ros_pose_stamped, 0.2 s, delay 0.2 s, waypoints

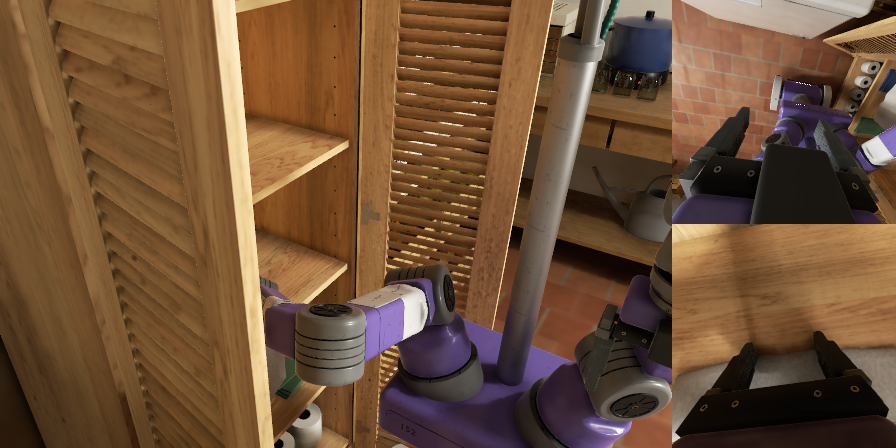R 218 -561 802, 3 -64 -77, -100 -6 0, 80. L 290 200 1164, 0 0 -100, 0 -100 0, 94. Camera 800 161 1610, -71 -48 -51, -56 83 0
right_pose: {position: {x: 0.2177, y: -0.5614, z: 0.8017}, orientation: {x: 0.684, y: -0.646, z: 0.245, w: 0.234}}
right_gripper: {position: 0.0800}
left_pose: {position: {x: 0.2895, y: 0.1999, z: 1.1641}, orientation: {x: 1.000, y: 0.000, z: 0.000, w: 0.000}}
left_gripper: {position: 0.0940}

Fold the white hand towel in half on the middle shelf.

right_pose: {position: {x: 0.2153, y: -0.6007, z: 0.8011}, orientation: {x: 0.681, y: -0.646, z: 0.246, w: 0.240}}
left_pose: {position: {x: 0.2897, y: 0.1995, z: 1.1647}, orientation: {x: 1.000, y: 0.000, z: 0.000, w: 0.000}}
